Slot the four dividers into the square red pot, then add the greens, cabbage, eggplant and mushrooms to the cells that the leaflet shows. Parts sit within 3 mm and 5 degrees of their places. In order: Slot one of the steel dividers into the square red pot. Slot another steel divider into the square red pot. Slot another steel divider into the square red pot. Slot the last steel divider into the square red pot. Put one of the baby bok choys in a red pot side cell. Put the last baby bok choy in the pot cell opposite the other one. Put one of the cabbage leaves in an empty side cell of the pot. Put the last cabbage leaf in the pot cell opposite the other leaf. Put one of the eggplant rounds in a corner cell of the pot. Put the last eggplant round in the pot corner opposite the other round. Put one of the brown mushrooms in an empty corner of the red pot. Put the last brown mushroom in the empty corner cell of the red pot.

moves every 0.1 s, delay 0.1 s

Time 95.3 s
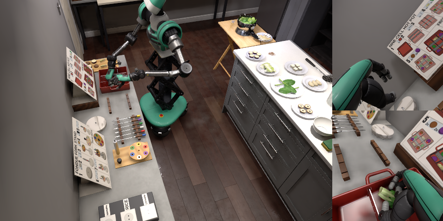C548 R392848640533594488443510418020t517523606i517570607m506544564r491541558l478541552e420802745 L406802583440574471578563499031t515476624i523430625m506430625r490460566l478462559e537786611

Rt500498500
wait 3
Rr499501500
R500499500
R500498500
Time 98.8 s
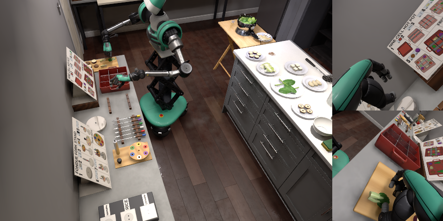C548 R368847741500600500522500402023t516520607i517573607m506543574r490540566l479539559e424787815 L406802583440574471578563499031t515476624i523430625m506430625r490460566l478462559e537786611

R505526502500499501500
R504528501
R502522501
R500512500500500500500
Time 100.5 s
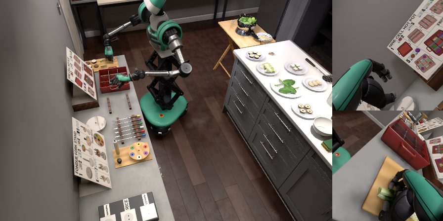C548 R369857742499600500523500403018t517523606i517569607m506543569r490540562l479539556e425791813 L406802584440574471578563499031t515476624i523430625m506430625r490460566l478462559e537786611

R502473495500502499500t500501500i500498500m500501498r500501497l500501498e496487508
R502462491500505498500
R503461486500506497500m500500501r500501499
R505467480500507496500
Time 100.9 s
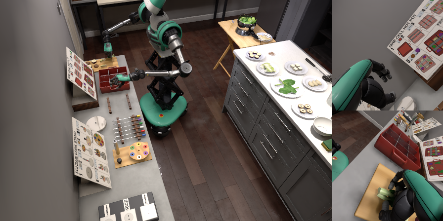C548 R370845739501600500518500402018t517524606i517569608m506544567r490541560l479540554e424786816 L406802584440574471578563499031t515476624i523430625m506430625r490460566l478462559e537786611

R506477473501511495500
R508486467501514493500
R509494462500516493500
R509499458500516493500
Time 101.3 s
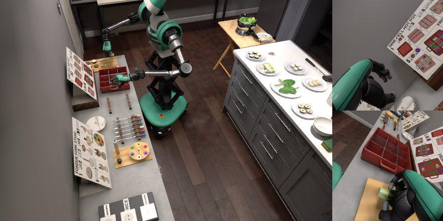C548 R373836726510600500501500400017t517524606i517569608m506544568r490541560l479540554e421786813 L406802583440574471578563499031t515476624i523430625m506430625r490460566l478462559e537786611

R510501456500516493500
R510501456501516493500
R510501457501517493500t500503499i501496498l500500501
R511501457500517493500
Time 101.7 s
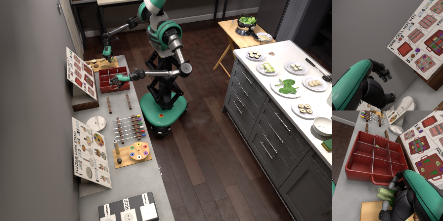C548 R377836707521598498477503403017t517524606i517569608m506544568r490541560l479540554e418793803 L406802583440574471578563499031t515476624i523430625m506430625r490460566l478462559e537786611

R511501457500516493500i501495498m500501499l500501500
R510500456500516494500t500504499m500501498r500501499l500501499
R510501456500517494500r500501498l500501498
R510501460500516494500m500500498
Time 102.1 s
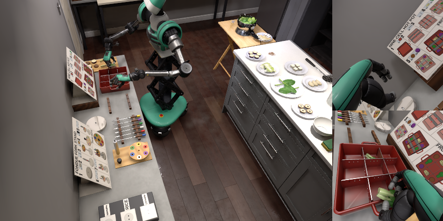C548 R382837688530595492454507411017t517524607i517568607m506544566r490542559l478541554e417799789 L406802584440574471578563499031t515476624i523430625m506430625r490460566l478462559e537786611

R506501476500509496500
R502500492500503499500
Rt500503499i500496499
Rt500502499i500497499m500500501
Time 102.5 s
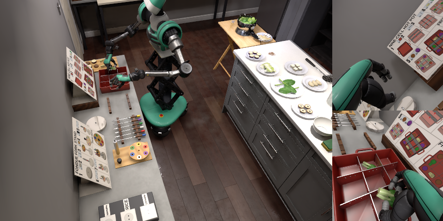C548 R384837679533594489445510417017t517524607i517568607m506544565r490542558l478541553e417802780 L406802583440574471578563499031t515476624i523430625m506430625r490460566l478462559e537786611

Rm500500502r500500501l501499501
Rr500500502
R499507500m500500502l501499502
R497520499
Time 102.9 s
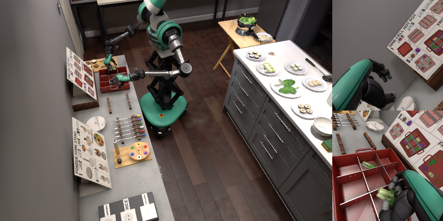C548 R384837679533594488445509417017t517524607i517568607m506544567r490542559l479540554e417803781 L406802583440574471578563499031t515476624i523430625m506430625r490460566l478462559e537786611

R497527499500501500500
R498523500
R500515500t500501500i500499500
R501506500500500500500t500499500i500499500
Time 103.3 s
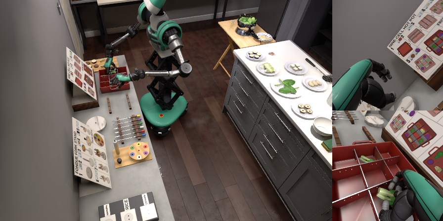C548 R383847679533594488444510418017t517524607i517568607m506544568r490542560l479540555e419804780 L406802583440574471578563499031t515476624i523430625m506430625r490460566l478462559e537786611

R500502500i500501500
Rt500498500i500502500
Rt500498500i500503500
Rt500497500i500503500
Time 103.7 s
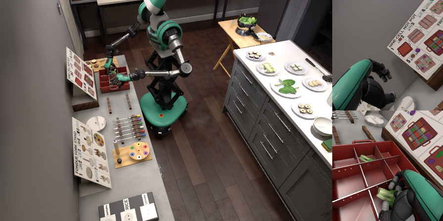C548 R383848678533594488444509418019t517523607i517570608m506544568r490542560l479540555e419805779 L406802584439574471578563499031t515476624i523430625m506430625r490460566l478462559e537786611

Ri499503500
hold
Ri499503500
Rt499499500
hold
R500501501
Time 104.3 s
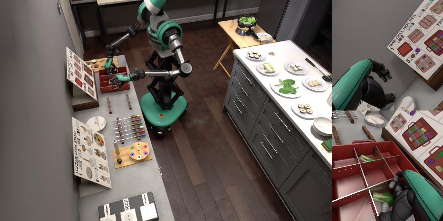C548 R383848679533594488444509418024t516519607i517572607m506544568r490542560l479540555e419805780 L406802584439574471578563499031t515476624i523430625m506430625r490460566l478462559e537786611

R500500501i499503500
R500499501
R500489501
R499471500i500502500
R499461501i500499500m500500501r500500501l500500501
R498462504m500499504r500499503l500500502
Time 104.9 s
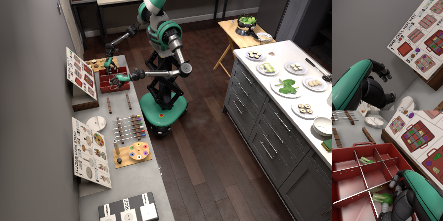C548 R383842679533594488444510418025t516519607i516575607m506544568r490542560l479540555e418803780 L406802583440574471578563499031t515476624i523430625m506430625r490460566l478462559e537786611

R495471508500496503500m500499505r500498503l500499503
R491482513501491509500t500501499m500500504r500498503
R487491517501489512500m500500503r500500502l500499502
R485496519501488513500r500500502l500500502
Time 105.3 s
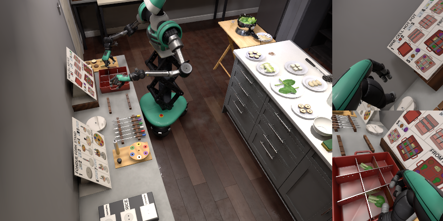C548 R381830682527596491449507414024t516519607i516574607m506543572r490540563l479539557e414800783 L406802583439574471578563499031t515476624i523430625m506430625r490460566l478462559e537786611

R485499521501487514500
R485500522501487514500r500500502
R485501522501488513500
R486501521501488513500
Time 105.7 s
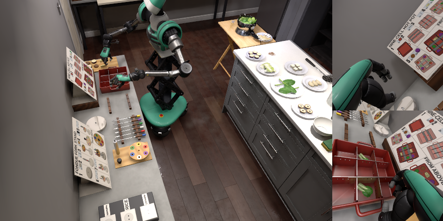C548 R373829692508600496465499406023t516520606i516574607m506543574r490540565l479539559e413796791 L406802583440574471578563499031t515476624i523430625m506430625r490460566l478462559e537786611

R486501521501488514500
R485500522501488514500
R485500523501488513500
R485501522501487513500
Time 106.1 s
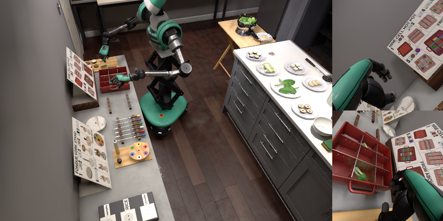C548 R366829701488599497483495402023t516520606i516574607m506543574r490540566l479539559e414792799 L406802583440574471578563499031t515476624i523430625m506430625r490460566l478462559e537786611

R488501516501490510500
R494500508501496505500
hold
R500500500500500500500
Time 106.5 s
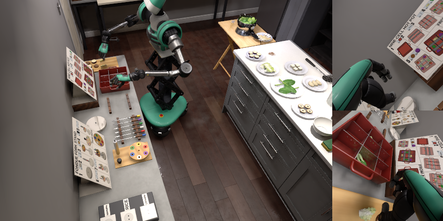C548 R361829708474597496498495400023t516520606i516574607m506543574r490540566l479539559e415789805 L406802584440574471578563499031t515476624i523430625m506430625r490460566l478462559e537786611

hold
hold
Rt501499501i500501502
Rt501495509i498507511
Rt501485516i498519516
